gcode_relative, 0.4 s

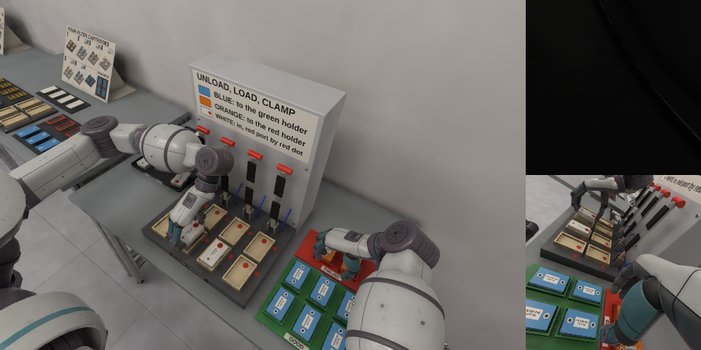R 655 -558 95, 0 0 -100, 27 96 0, 63, tips 21 16 153, 30 99 155, 5 100 155. L 526 -141 59, 0 0 -100, 100 -2 0, 75, tips 21 -9 154, 30 -104 154, 6 -105 154. Base. Camera 224 -557 795, 62 35 -70, 54 -84 6

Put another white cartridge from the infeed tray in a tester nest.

T1 G91 G1 X0.0 Y0.0 Z0.0 A0.0 B0.0 C0.0 S62.5
T2 G91 G1 X0.0 Y-0.6 Z-1.1 A0.0 B0.0 C0.0 S59.7
